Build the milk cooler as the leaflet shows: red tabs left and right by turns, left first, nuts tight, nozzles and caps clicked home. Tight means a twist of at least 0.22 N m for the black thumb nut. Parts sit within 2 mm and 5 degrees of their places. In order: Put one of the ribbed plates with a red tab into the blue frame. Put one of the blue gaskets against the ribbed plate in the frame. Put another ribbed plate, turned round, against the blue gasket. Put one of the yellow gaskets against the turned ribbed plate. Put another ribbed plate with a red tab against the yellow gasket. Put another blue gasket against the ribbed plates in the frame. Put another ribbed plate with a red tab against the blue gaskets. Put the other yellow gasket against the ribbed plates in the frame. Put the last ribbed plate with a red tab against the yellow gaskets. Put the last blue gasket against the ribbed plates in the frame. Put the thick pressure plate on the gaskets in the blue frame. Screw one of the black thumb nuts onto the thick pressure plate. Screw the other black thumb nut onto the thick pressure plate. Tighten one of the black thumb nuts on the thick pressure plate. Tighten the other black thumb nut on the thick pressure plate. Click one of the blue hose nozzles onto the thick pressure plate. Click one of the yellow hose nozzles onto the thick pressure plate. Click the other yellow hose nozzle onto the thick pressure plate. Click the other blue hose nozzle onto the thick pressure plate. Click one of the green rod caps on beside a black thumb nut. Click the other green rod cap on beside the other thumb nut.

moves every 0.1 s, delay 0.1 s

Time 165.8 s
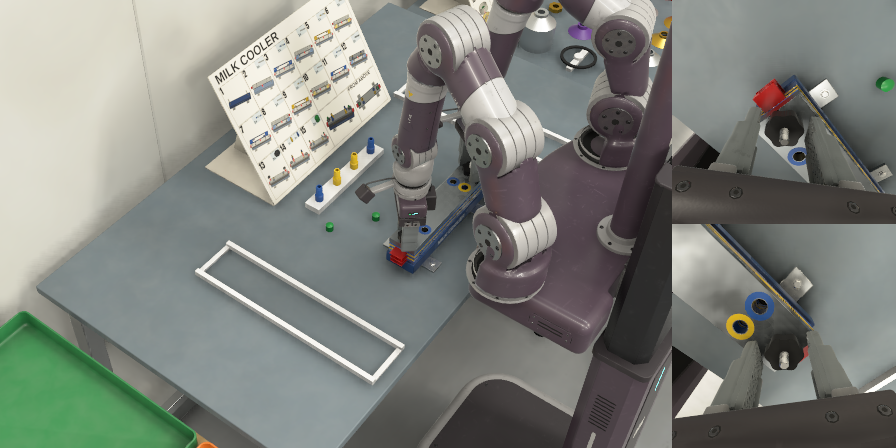C546 R565844609499600500469500595045e586720601 L531845562500600499493501600045e541719549

R501486500 L501479500
R501485499 L499467502500496500500
R501487499500501499500 L495462505500490499500
L486475513500476499500
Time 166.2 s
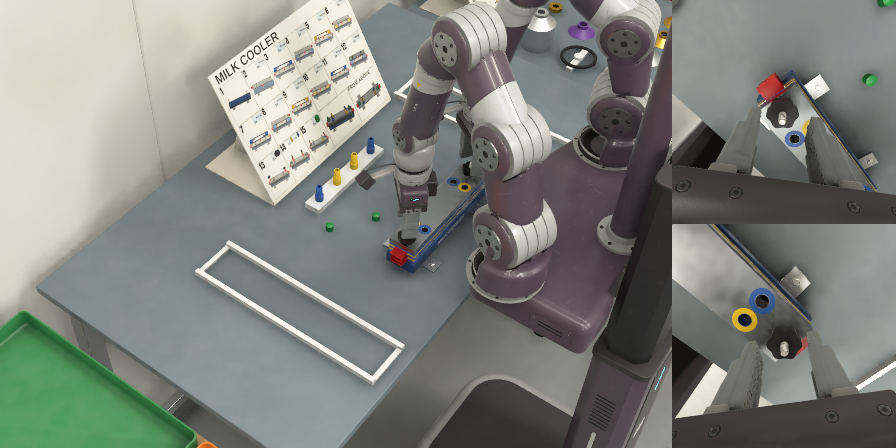C546 R565839609499600500469500595045e589717600 L531834562500600499489501599045e546714542

R500498500500500500500 L477493521500463500482
L473504525500456500500
L473507526500455500500
L474509525500456500500
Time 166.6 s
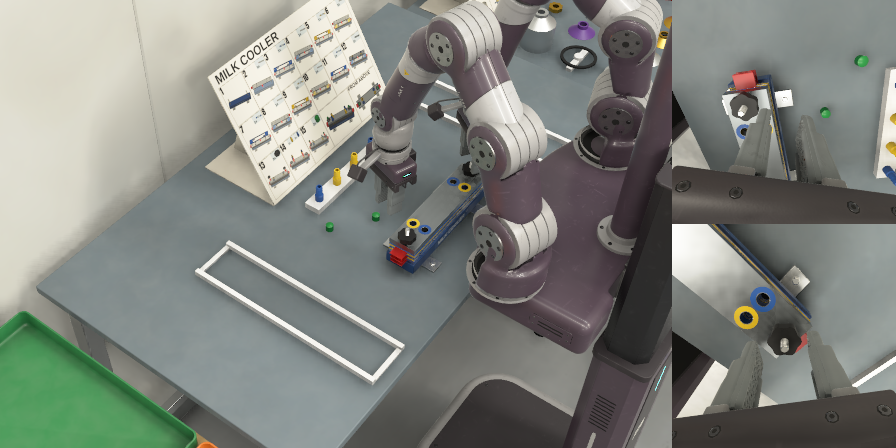C546 R565838609499600500470500595045e591716600 L521831571501600499438501578027e544713542

L474510524500455501500
L474511524500455501500
R501499499 L473511525501455501500
L473511525501456501500
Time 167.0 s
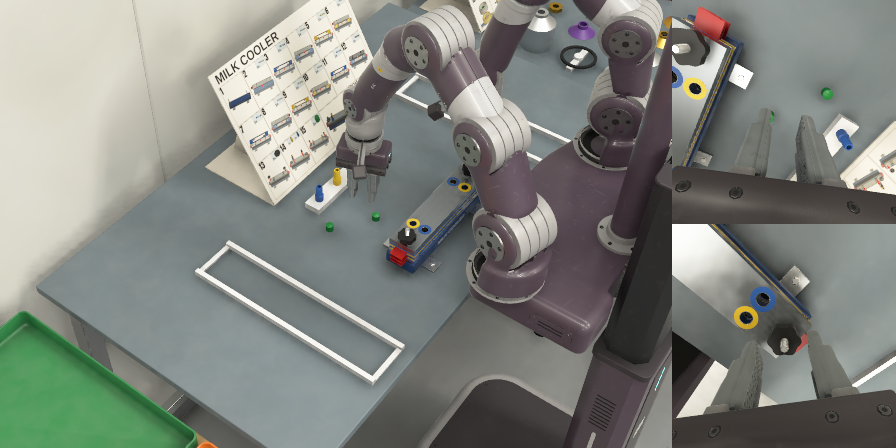C546 R565838609499600500470500595045e591716600 L509836582501600498402501522027e536721551

L474511525500456501500
L474510525501455501500
L475510524501457501500
L477510521501462501500
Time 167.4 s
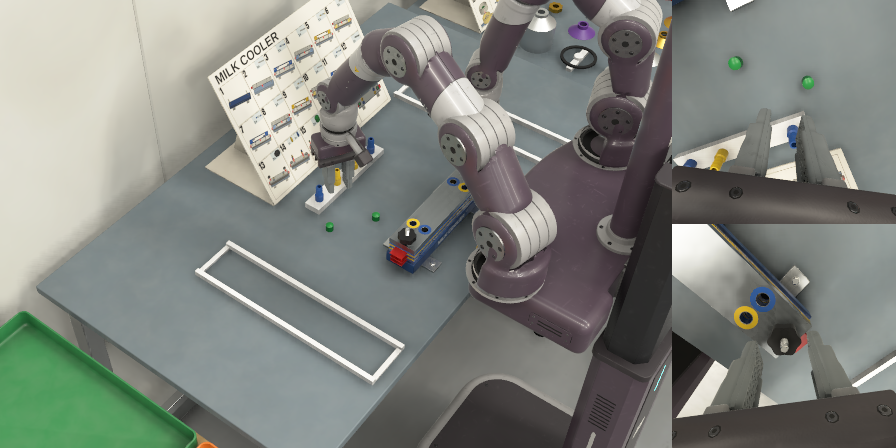C546 R565838609499600500470500595045e591716599 L497841593501600498410500456027e529731558

L481510518501467501500
L486511513501477500500
L492510508501486500500
L497506503501493501500
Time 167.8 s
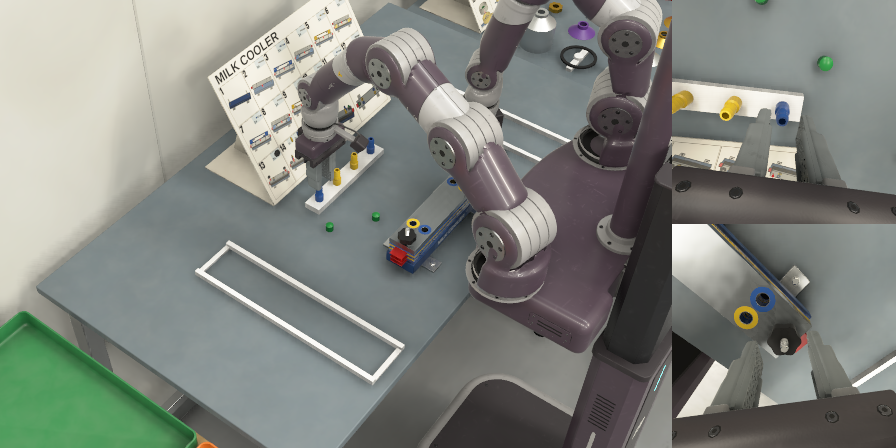C546 R565838609499600500470500595045e591716599 L490846600501600499437500423027e523740563

hold
L501499500
L500499500500500500500
hold
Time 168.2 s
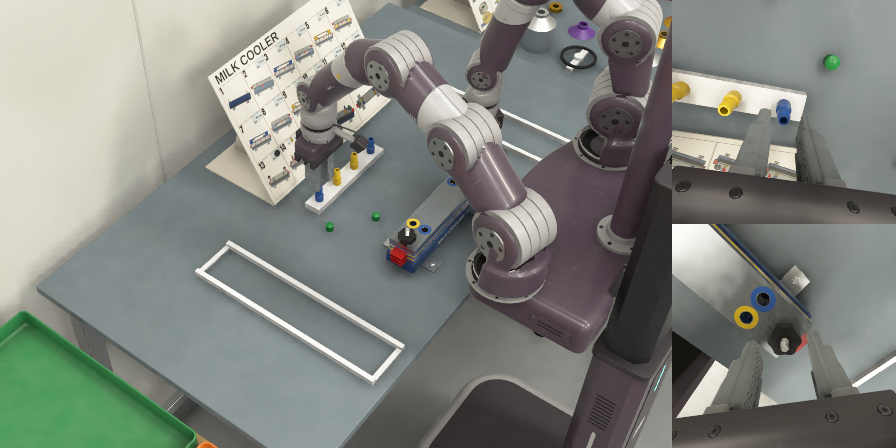C546 R566838609499600500470500595045e591716599 L489847601500600499440499420027e523742563

hold
R501494506 L501504499
R502490514 L501509499
R503493525 L501511500
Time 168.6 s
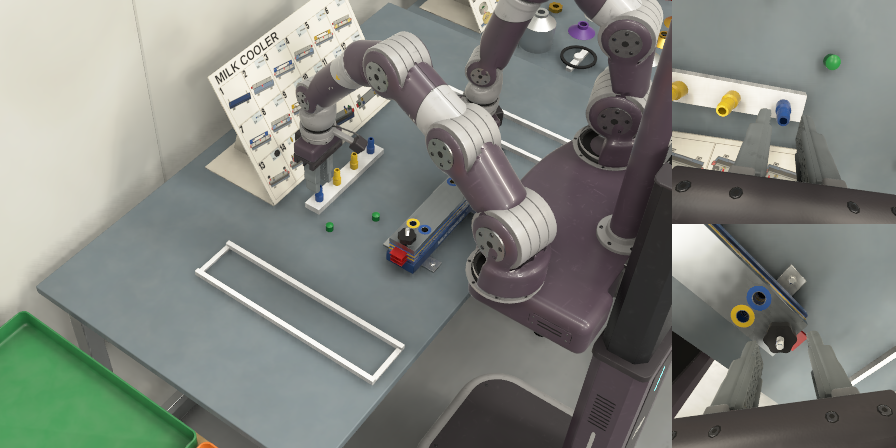C546 R565836611499600500470500595045e592716600 L489849601501600499440499420027e522743564

R503499534 L501511500
R504511538 L501510500
R504523538501501500500 L500509499
R503527532 L500505499
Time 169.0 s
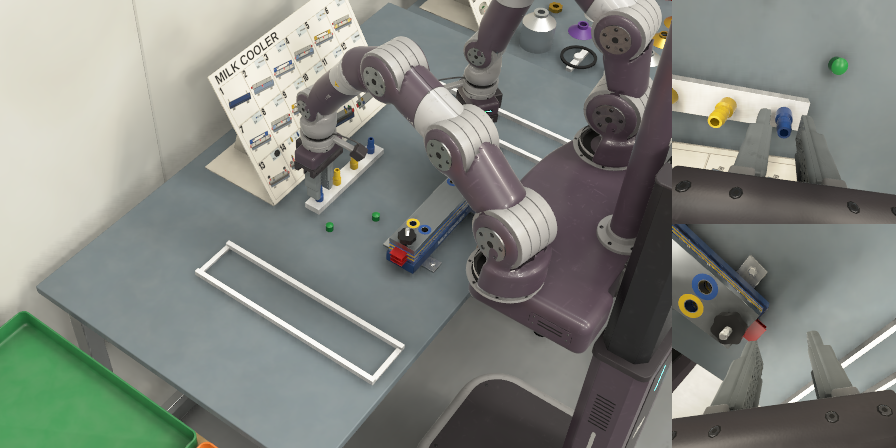C546 R567838626499600499470500595045e592717608 L489854601501600499440499420027e521746565

R503524525 L500500500500500500479
R503517517 L501498499
R502511511 L502497499
R502505505 L502489498
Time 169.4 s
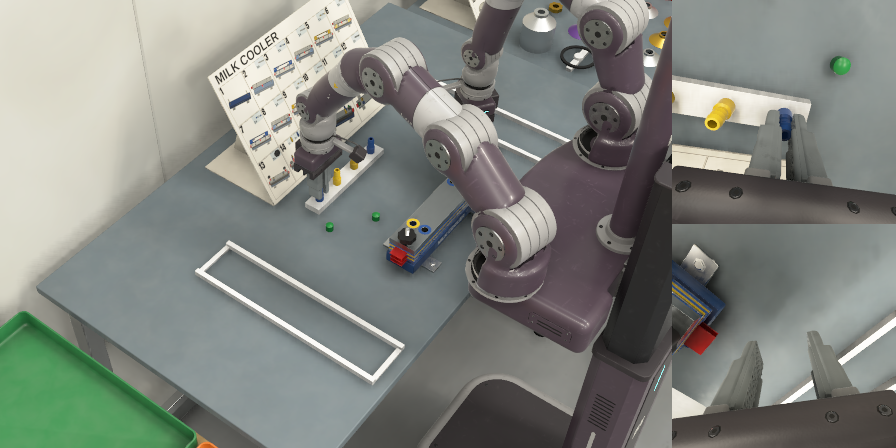C546 R568848636499600500470500596045e587725619 L489855601501600499440499420012e521747565

R501501501 L505479497
L520476492
L537477487
L547481482500500500500
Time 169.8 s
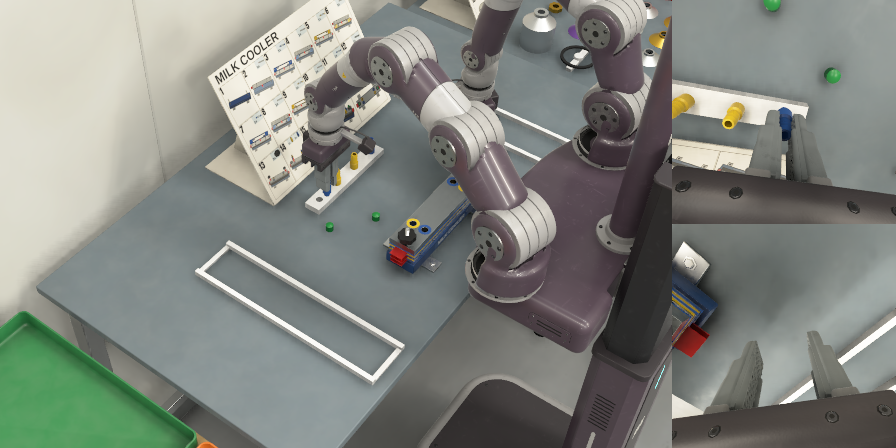C546 R568849637499600500470500596045e587727620 L495846599500600499440499420012e525740563

L551483478
L551485473
L549485470
L548487466
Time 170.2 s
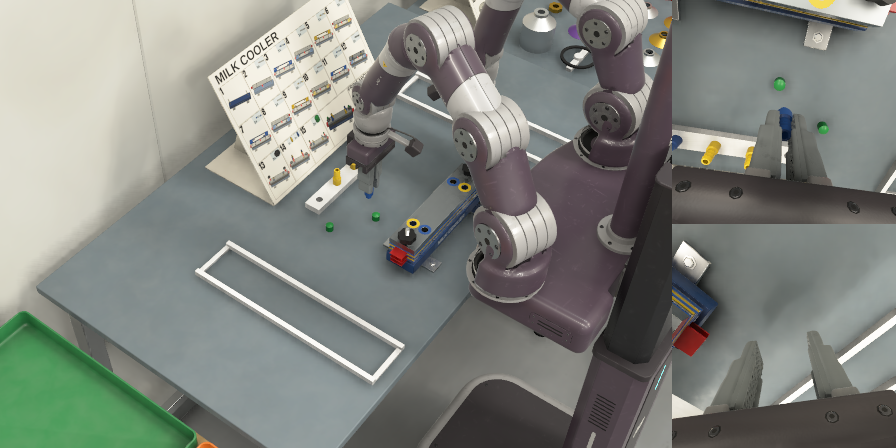C546 R568849637499600500470499596045e587727620 L516839589499600500440499420012e537726557

L545489463
L540493463
L535497466
L525500473e510492491
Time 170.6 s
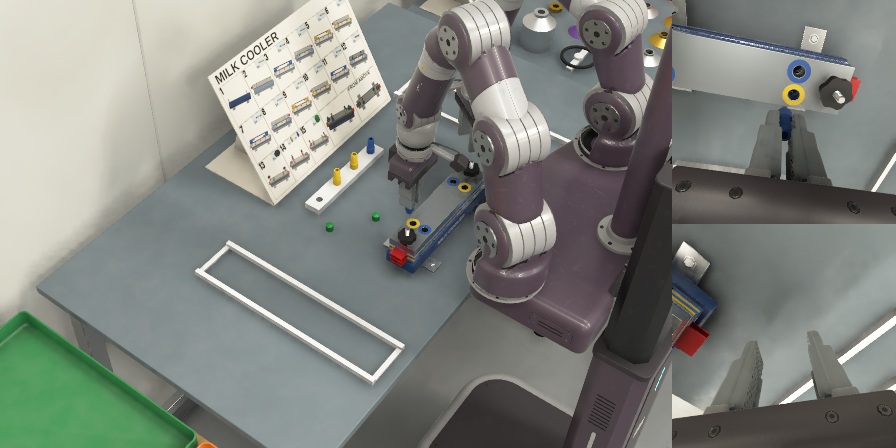C546 R568849637499600500470499596045e587727620 L535835575499600500440499420012e549716548

L516500482e505495495
L508500490e502498498
Le500500499
hold
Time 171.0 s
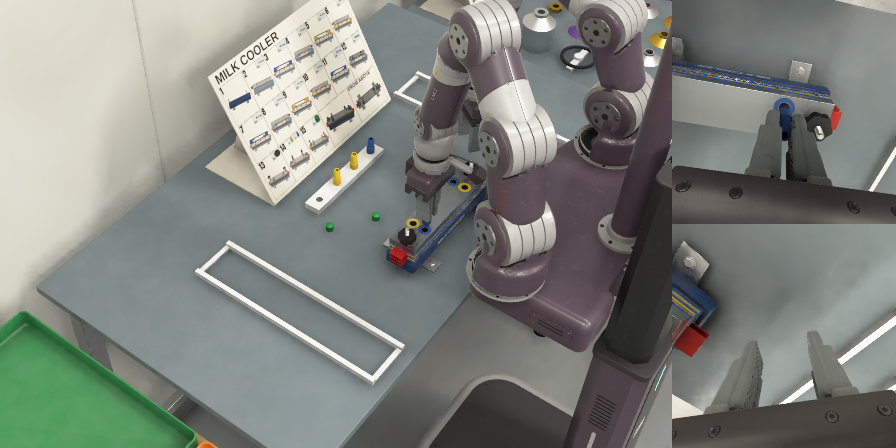C546 R568849637499600500470499596045e586727621 L540835568500600499440499420012e552713545

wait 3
R500499499
hold
hold
L500505499
L500510499
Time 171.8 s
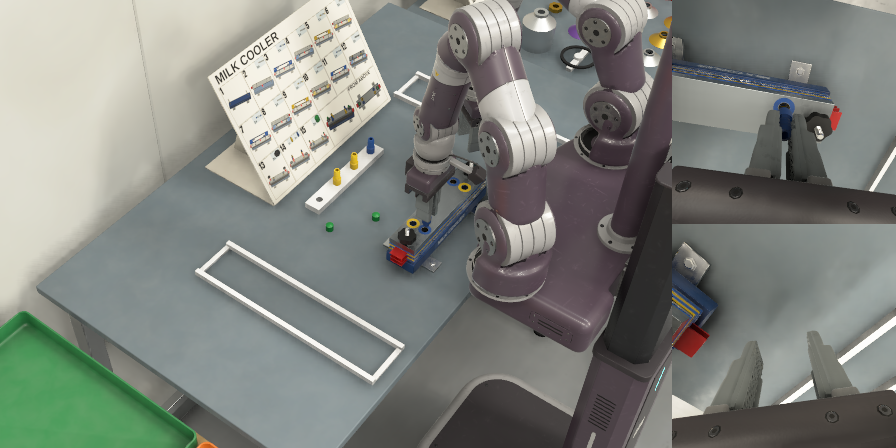C546 R568849637499600500470499596045e586726620 L540836568500600499440499420012e552713545

L500511499
L500509499
L501509499
L501510499
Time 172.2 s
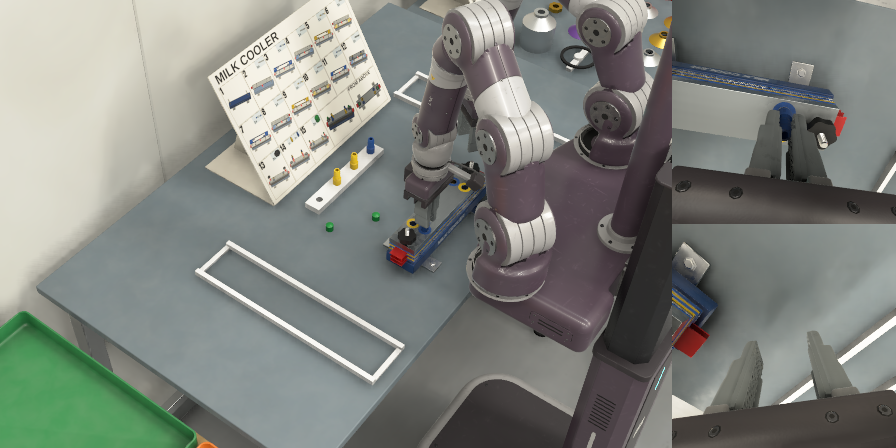C546 R568849637499600500470499596045e586726620 L540840568500600499440499420012e550716548

hold
L501506499
hold
hold
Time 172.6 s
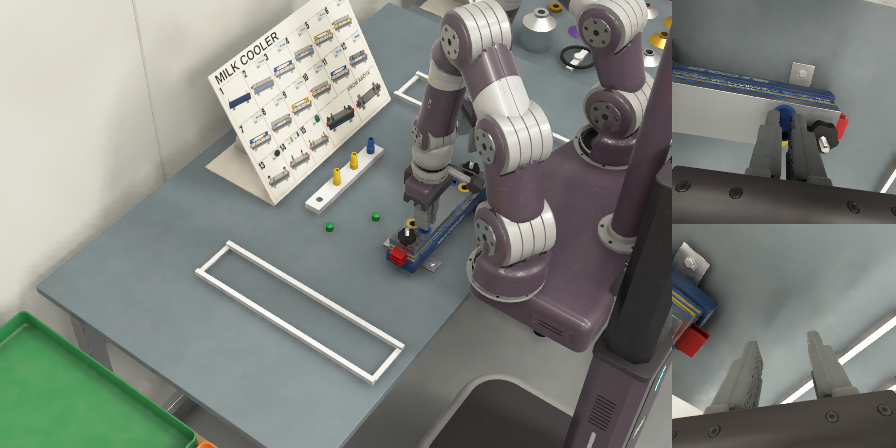C546 R568849637499600500470499596045e586727621 L540841568500600499440499420012e549717550

R493498498500492500500 L501502498
R484497496500483500500 L501501498500500500510
R474497495500474500500
R467496493500466500482 L501499498
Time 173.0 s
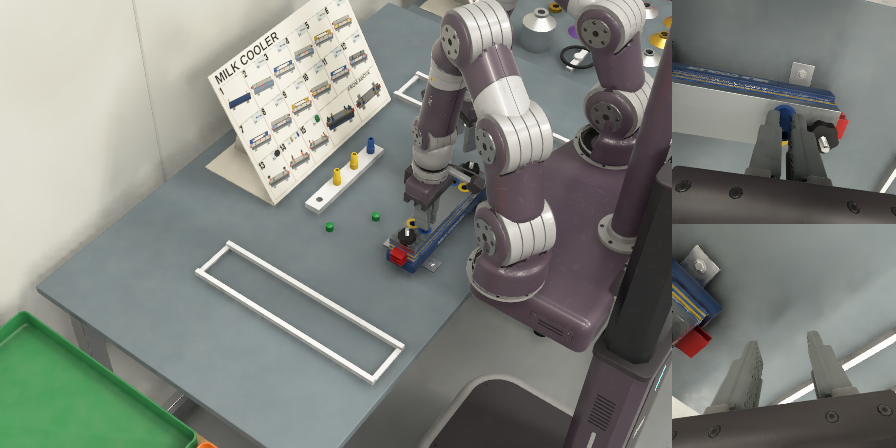C546 R563848636499600500454499589045e585727619 L540841568500600499440499420012e550717550

R460495492500459500500 L501491498
R458495491500455500500 L501481498
R456495491500454501500 L501477499500501500500
R455495491500454501500 L501482499
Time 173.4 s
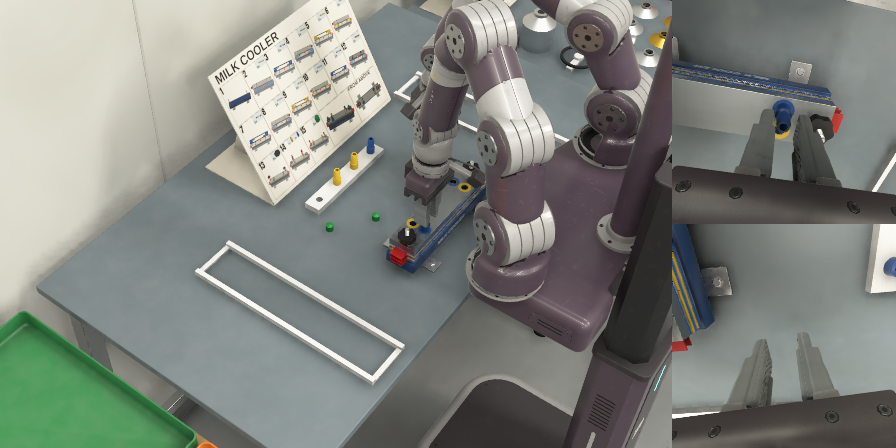C546 R545846633500600500411500545027e577729615 L540836568500600499440499420022e551714546

R455495492500453501500 L500490500
R455496492500453501500 L500496500
R455496492500454500500
R457495492500455500500
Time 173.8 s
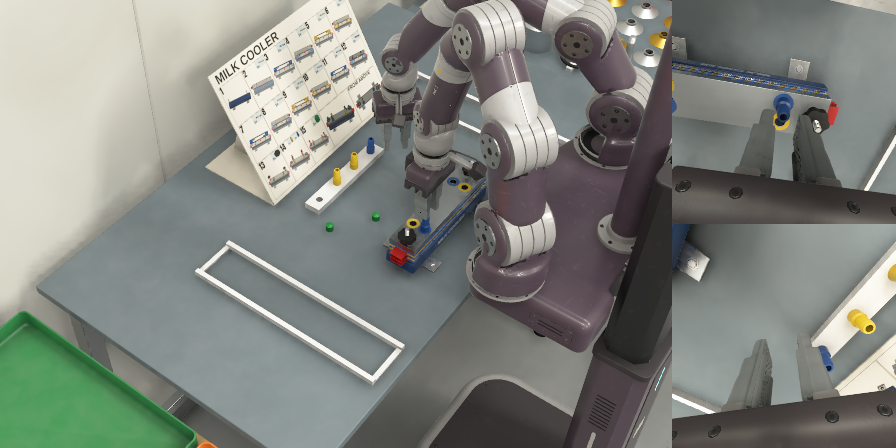C546 R525845629500600501403500476027e568734612 L540833568500600499439499421022e553712543

R462496493499460501500
R467498494499465501500
R476503495500475501500
R485506496500484501500
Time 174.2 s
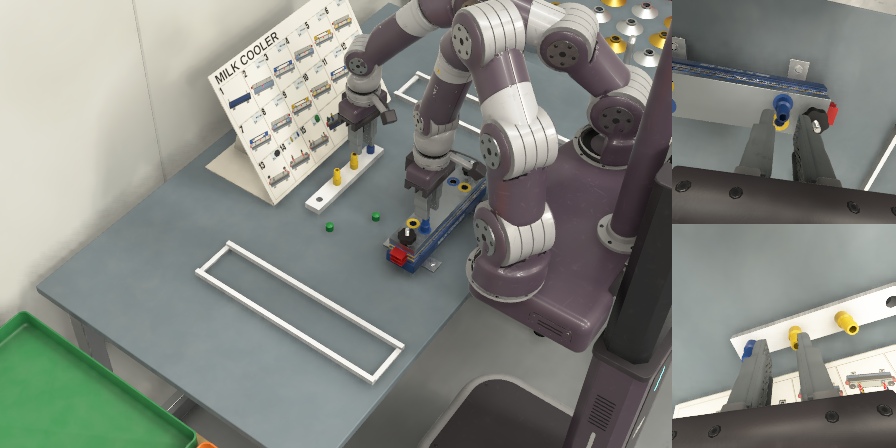C546 R509844627500600500432500427027e561742609 L540833568500600499439499421022e553712543

R493504498500493501500
R499501500500498501500
hold
hold
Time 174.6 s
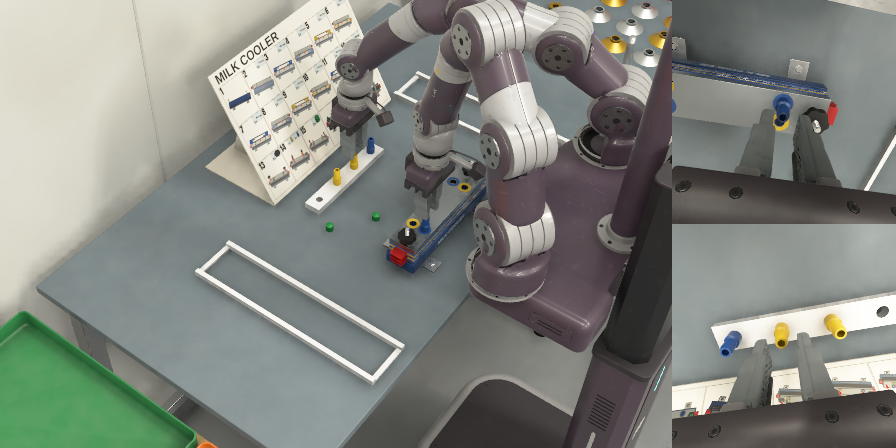C546 R506845626499600500440500420027e558745609 L540833568500600499439499421022e553712543

hold
hold
hold
R501499500
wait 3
R501504500 L491500498
R501509500 L481501497
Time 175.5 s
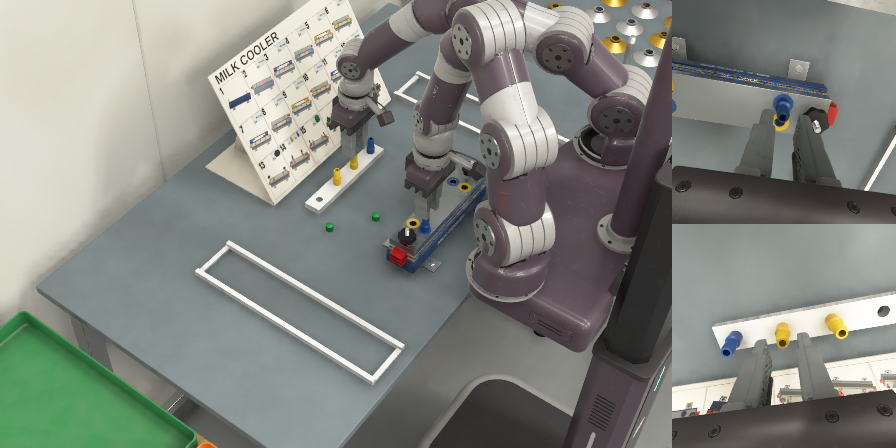C546 R506845626499600500440499420027e558745609 L540833568500600499439499421022e553712543

R501512500 L470505497
R501512500 L462510496
R501510500 L462515495
R501509499 L467517496
